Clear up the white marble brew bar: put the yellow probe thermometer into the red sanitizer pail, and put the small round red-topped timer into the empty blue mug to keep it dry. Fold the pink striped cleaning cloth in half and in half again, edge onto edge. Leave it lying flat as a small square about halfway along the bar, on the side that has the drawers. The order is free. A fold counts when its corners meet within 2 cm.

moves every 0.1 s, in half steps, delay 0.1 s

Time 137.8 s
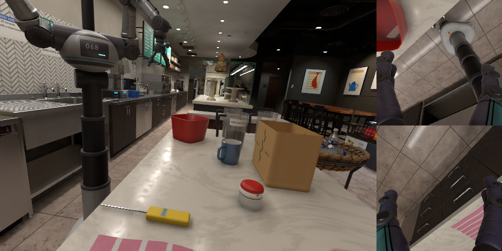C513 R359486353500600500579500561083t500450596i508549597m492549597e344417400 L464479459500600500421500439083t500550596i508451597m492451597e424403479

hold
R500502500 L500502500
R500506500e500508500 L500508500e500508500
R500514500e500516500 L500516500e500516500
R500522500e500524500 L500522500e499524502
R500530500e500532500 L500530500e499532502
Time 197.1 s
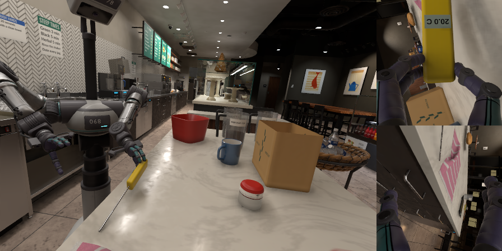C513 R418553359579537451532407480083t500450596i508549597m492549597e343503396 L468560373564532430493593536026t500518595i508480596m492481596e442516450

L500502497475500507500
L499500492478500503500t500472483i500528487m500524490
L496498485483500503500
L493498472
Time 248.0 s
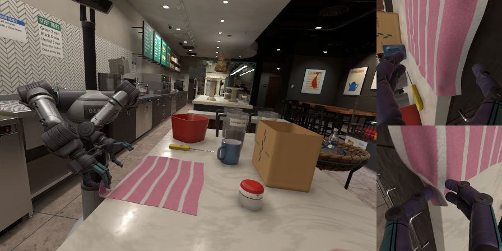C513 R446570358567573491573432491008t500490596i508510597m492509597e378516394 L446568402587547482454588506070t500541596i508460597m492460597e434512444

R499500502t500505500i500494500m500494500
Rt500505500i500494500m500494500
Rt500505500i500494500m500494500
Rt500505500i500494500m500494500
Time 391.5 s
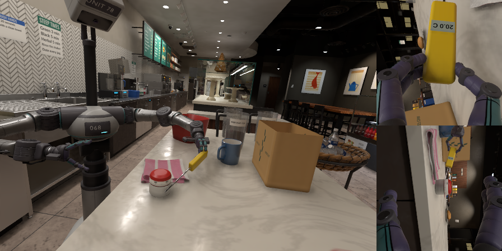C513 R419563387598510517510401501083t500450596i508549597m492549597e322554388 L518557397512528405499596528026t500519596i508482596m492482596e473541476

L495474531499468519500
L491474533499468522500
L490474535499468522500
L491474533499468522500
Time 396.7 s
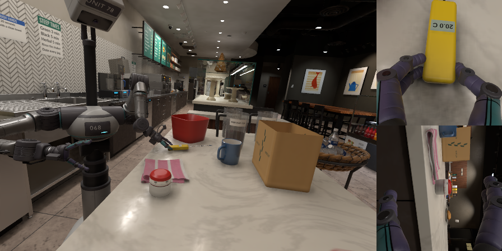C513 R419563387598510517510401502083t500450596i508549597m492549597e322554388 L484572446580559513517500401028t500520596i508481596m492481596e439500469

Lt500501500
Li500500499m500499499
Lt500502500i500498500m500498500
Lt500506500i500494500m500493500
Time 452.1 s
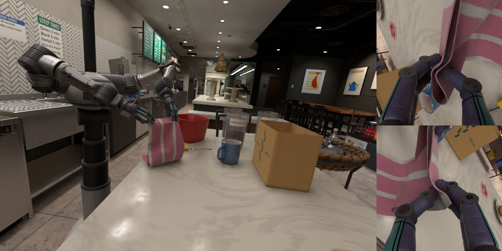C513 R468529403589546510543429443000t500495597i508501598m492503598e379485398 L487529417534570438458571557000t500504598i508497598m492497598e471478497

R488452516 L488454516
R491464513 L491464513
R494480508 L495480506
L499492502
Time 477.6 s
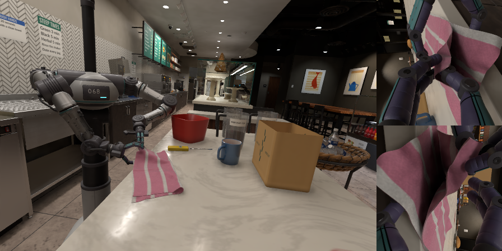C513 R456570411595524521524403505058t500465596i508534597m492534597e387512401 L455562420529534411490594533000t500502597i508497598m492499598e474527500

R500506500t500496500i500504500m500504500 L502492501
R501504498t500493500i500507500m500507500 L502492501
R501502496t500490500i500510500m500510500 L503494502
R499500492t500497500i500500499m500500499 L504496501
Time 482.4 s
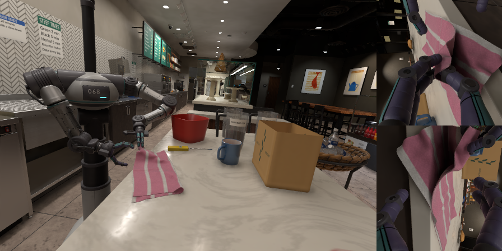C513 R447568406593533519532405506065t500462596i508538597m492539597e382506396 L456562419529534410490594532000t500502597i508497598m492499598e474528499

R502470504497502508500m500497500
R500482503t500507500i500493500m500493500
Rt500500499i500500499m500499500
Rt500503500i500497500m500497500
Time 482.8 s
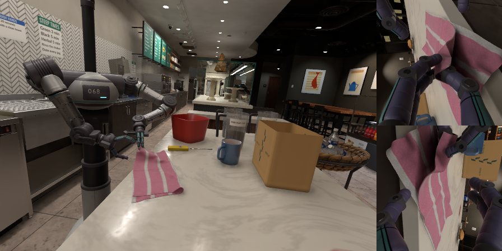C513 R447563407591537518536407507054t500467596i508532597m492532597e382498397 L456562419529534410490594532000t500502597i508497598m492499598e474528499

Rt500497500i500503500m500503500
R502500501t500499500i500501500m500501500
R506502505
R513504509501498498500t500502500i500498500m500498500
R521506513502496497500t500503500
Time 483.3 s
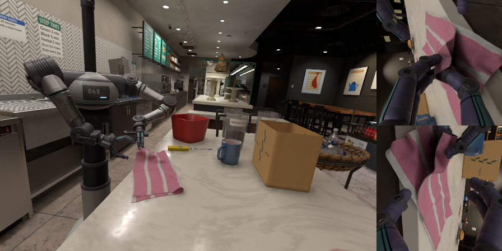C513 R448563408591537518536407507057t500465596i508534597m492534597e383499398 L456562419529534410490594532000t500502597i508497598m492499598e474528499

R524508515501496496500t500509500i500494500m500494500
R525506513501496496500t500502500i500497500m500498500
R525504510t500502500i500495500m500496500
R524504508t500501500m500497500
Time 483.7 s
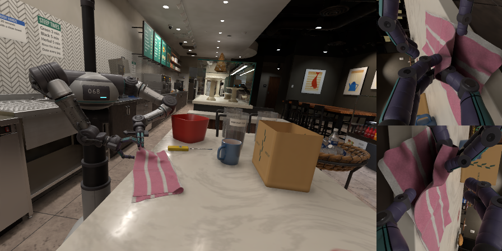C513 R453564410592534521534406507048t500471596i508530597m492530597e385502399 L456562419529534410490594532000t500502597i508497598m492499598e474528499

R522504507i500495500m500495500
R519502504t500502500
R514498501t500503500i500495500m500495500
R508492499t500504500i500496500m500496500
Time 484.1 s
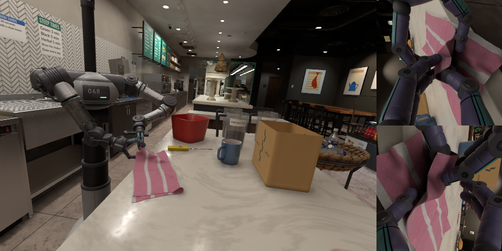C513 R458565412592534521533406507042t500472596i508525597m492526597e388504401 L456562419529534410490594532000t500502597i508497598m492499598e474528499

R502488497t500505500i500496500m500495500
R500488497t500505500i500497500
R498492499t500502500
Rt500508498i500493499m500493499
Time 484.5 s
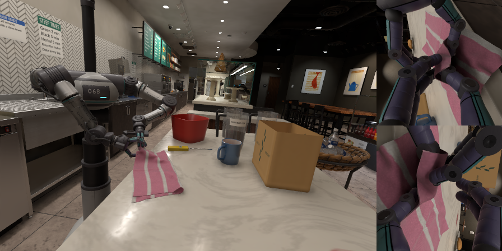C513 R459563411592534521533406507033t500477596i508521597m492521597e388503401 L456562419529534410490594532000t500502597i508497598m492499598e474528499

R498500499t500503500i500497500m500497500
R498502499t500503500m500499500
R498504499t500504499i500497499m500496499
R497504500t500501500i500499500m500499500
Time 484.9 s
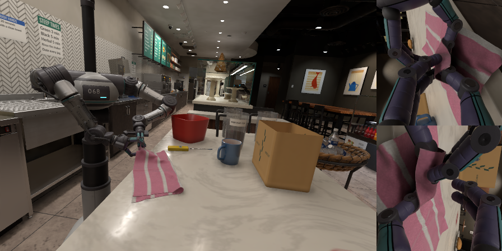C513 R459563411592534521533406507026t500481596i508518597m492518597e388503401 L456562419529534410490594532000t500502597i508497598m492499598e474528499

R497504500t500504500i500496500m500495500
R497504500t500503501i500496501
R497504500t500504500m500495500
R497504500t500504500i500495500m500495500
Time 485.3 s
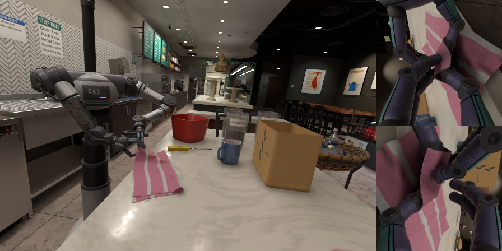C513 R458564411592534521533406507018t500485596i508514597m492513597e388504401 L456562419529534410490594532000t500502597i508497598m492499598e474528499

R498504499t500505500i500495500m500495500
R498504499i500495500m500495500
R497504500t500505500i500495500m500495500
Rt500505500i500495500m500495500
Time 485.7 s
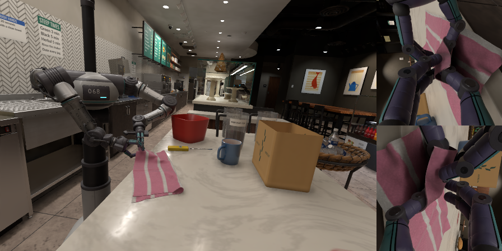C513 R458565411592534521533406507008t500490596i508509597m492508597e388504401 L456562419529534410490594532000t500502597i508497598m492499598e474528499

R497502500t500505500i500494500m500495500
Rt500505500i500494500m500495500
R500500500t500505500i500494500m500495500
Rt500505500i500493499m500494500
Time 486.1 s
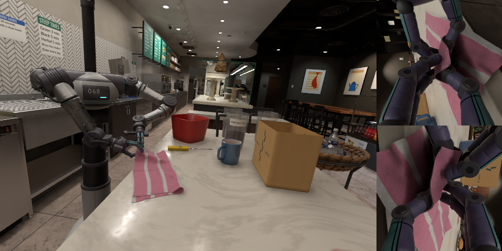C513 R457566411592534521533406507000t500495596i508504598m492503597e388505401 L456562419529534410490594532000t500502597i508497598m492499598e474528499

Rt500506500
Rt500507499
Rt500509496i500490496m500491496
Rt500516490i500484492m500485492
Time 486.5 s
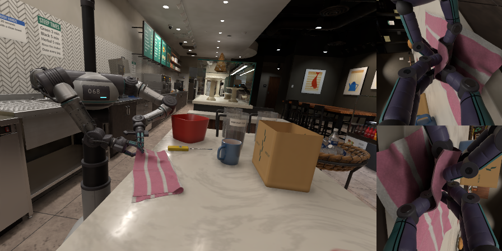C513 R458566411592534521533406507000t500497597i508503599m492502598e388505401 L456562419529534410490594532000t500501597i508497598m492499598e474528499

Rt500520486i500480489m500482489
Rt500519488 Lt500485490i500512493m500512492
L500498500502498501500t500491495i500508496m500507496
L502498501t500501498i500500498m500499498
Lt500501499i500502499m500500499
L500500503503498500500t500503499i500499499m500497499
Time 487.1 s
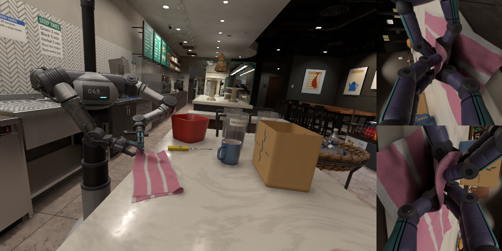C513 R458566411592534521533406507000t500498597i508503599m492501598e388505401 L456562419529535411489594533000t500503597i508497597m492499597e474528499

L502500501t500501499i500500499
Ri500482490 L502500501502498501500t500503499i500496500m500495499
L503502502502498501500t500501499i500498500m500497499
L503502502503498500500t500504499i500495500m500495500
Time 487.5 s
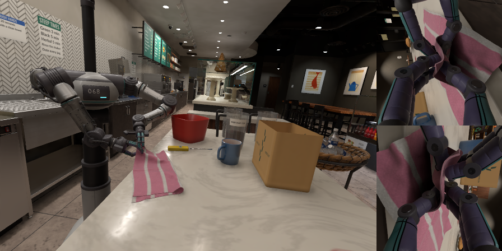C513 R458566411592534521533406507000t500498597i508502598m492501598e388505401 L456562419530536412489593534000t500506596i508496596m492496597e474527499

Rm500484491 L504504501503498500500t500501500i500498500m500498500
L507506500506494502500t500504500i500495500m500496500
L512508504511492505500t500502500i500498500m500498500
L516510505515490506500t500505500i500495500m500495500
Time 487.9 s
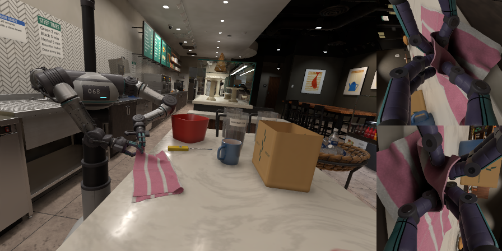C513 R458566411592534521533406507000t500498597i508501598m492501598e388505401 L458564419533540414486592537007t500509596i508491597m492491596e474527498

L522514504517490507500t500502500i500498500m500498500
L526512502515490506500t500504500i500496500m500496500
L530508500512492504500t500506500i500493500m500494500
L531504498509494504500t500510500i500490500m500490500
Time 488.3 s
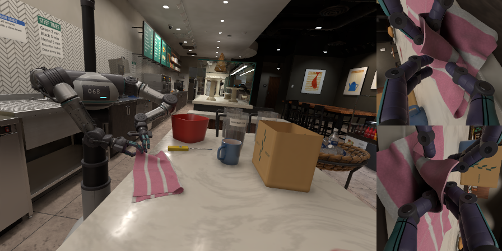C513 R458566411592534521533406507000t500498597i508501598m492501598e388505401 L463566420536550422479586546014t500513596i508488597m492488596e475524497

L533502499509496504500t500509500i500490500m500490500
L532500501508496503500
L531500505
L529500511
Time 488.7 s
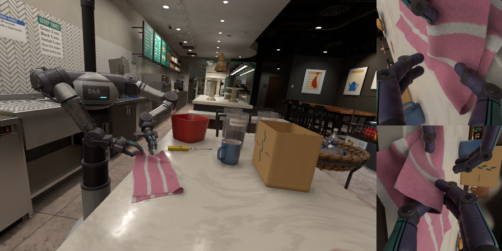C513 R458566411592534521533406507000t500498597i508501598m492501598e388505401 L470567420537556426475583550033t500522596i508478597m492478596e476521499

L528502513502500501500t500501500
L527500514
L527500514
L526500512
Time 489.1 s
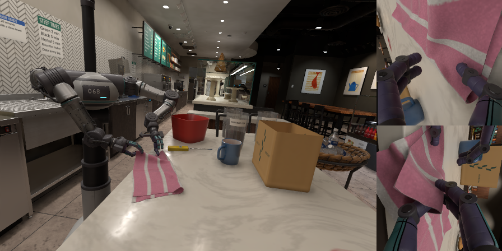C513 R458566411592534521533406507000t500498597i508501598m492501598e388505401 L475567423537557426475582551035t500523596i508477597m492477596e476520502

L522500507502502501500
L520498503502504501500
L520498500500506500500
L518498499500506500500
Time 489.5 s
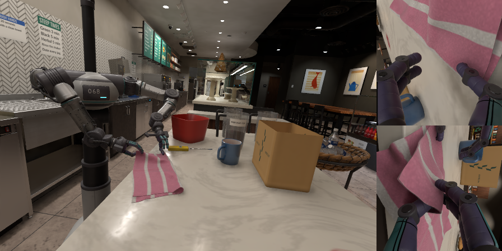C513 R458566411592534521533406507000t500498597i508501598m492501598e388505401 L480567424535557426475582552035t500523596i508477597m492477596e476518505

L518500496501506498500
L515500496500506500500
L512500497500504500500
hold
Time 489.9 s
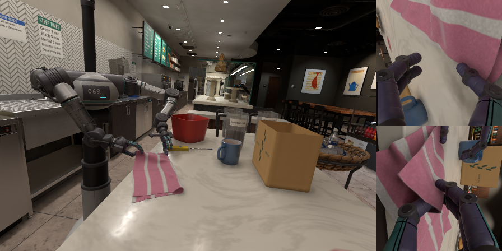C513 R458566411592534521533406507000t500498597i508501598m492501598e388505401 L484567424532557425478582553035t500523596i508477597m492477596e476517505

hold
hold
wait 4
R500494500 L498492503
R502490501 L496484509t500501500i500499500m500499500e499500519
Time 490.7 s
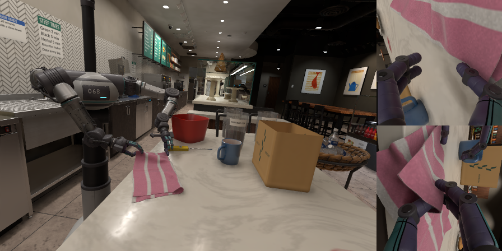C513 R458566411592534521533406507000t500498597i508501598m492501598e388504401 L484567424532557425478582553035t500523596i508477597m492477596e476516505

R503486502 L490480520497502498500e498498530
R503484502 L483482530494504498500t500502500i500498500m500498500
R503482502 L475488531492506497500t500502500
R504482501 L466494527491506496500
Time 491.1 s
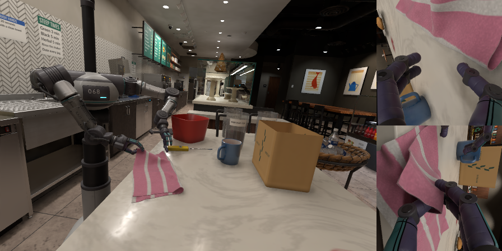C513 R458563411592534521533406507000t500498597i508501598m492501598e388502401 L482564427532556423479583552037t500524596i508476597m492476596e476516510

R504482501 L457502515490506497500
R504482501 L450510503490506497500
R503484502 L451512496490504497500
R502486501 L458512494492504497500
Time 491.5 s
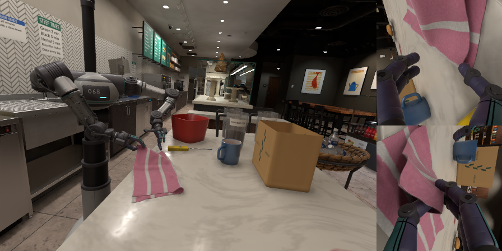C513 R459559411592534521533406507000t500498597i508501598m492501598e388499401 L474564431529549418484587546039t500526596i508475597m492475596e475518514

R502492501 L470512493494502498500
L485512494
L494508495500500500500
hold
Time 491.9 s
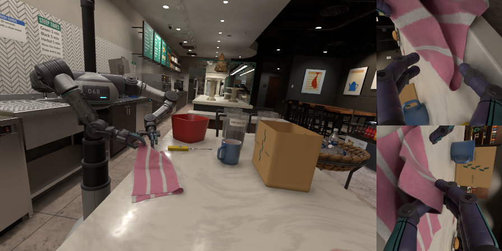C513 R460558412592534521533406507000t500498597i508501598m492501598e388498402 L467567429529545415486589543039t500526596i508475597m492475596e474522510

hold
hold
L496498495
L494498488
L490498483
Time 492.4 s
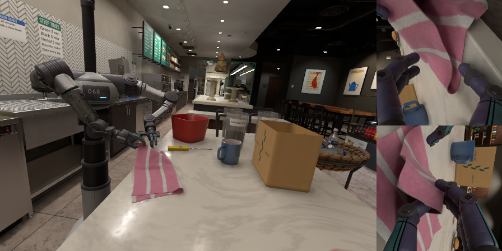C513 R460558412592534521533406507000t500498597i508501598m492501598e388498402 L467567428529545416485589543039t500526596i508475597m492475596e475523509

L488500479
L491500479
L498500476
L502498474
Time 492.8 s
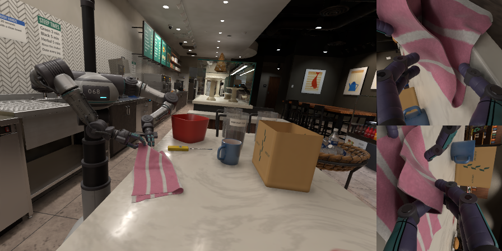C513 R460558412592534521533406507000t500498597i508501598m492501598e388498402 L465567424529545416486589543039t500526596i508475597m492475596e475524504

L503498475e499506482
L507498478e498506486
L508500479
L515500486
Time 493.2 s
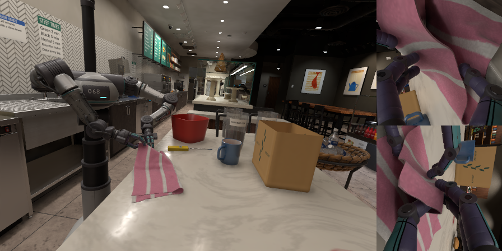C513 R460558412592534521533406507000t500498597i508501598m492501598e388498402 L466567419529545416486589543039t500526596i508475597m492475596e475525501

L519500494502498501500
L524498500
L528498506504498501500
L530500507504498501500
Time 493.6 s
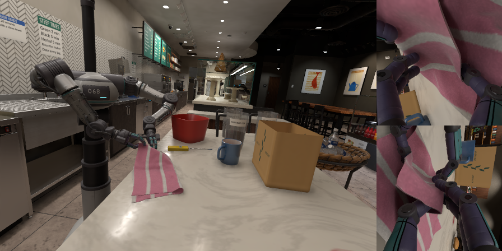C513 R460558412592534521533406507000t500498597i508501598m492501598e388498402 L471567417529546416485589544039t500526596i508475597m492475596e475523501

L531500508503498500500
L530500510503498500500
L529498508503498502500
L525498506
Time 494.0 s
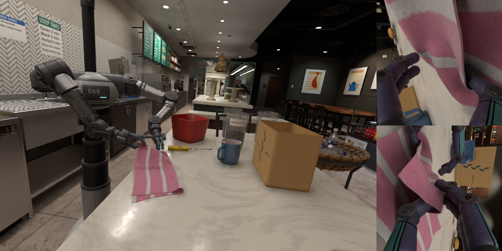C513 R460558412592534521533406507000t500498597i508501598m492501598e388498402 L477567419530549418484587546039t500526596i508475597m492475596e476521503

L519500504502498501500
R500502500 L512500504
R502506501 L508500503
R502510501 L508500503
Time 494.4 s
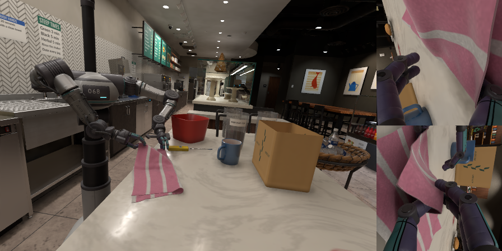C513 R460558412592534521533406507000t500498597i508501598m492501598e388499402 L481567420531550419482587547039t500526596i508475597m492475596e476520504

R503512500 L510500503
R506512499 L510498503503500500500
R504512501 L510498503
R504512501 L509500504
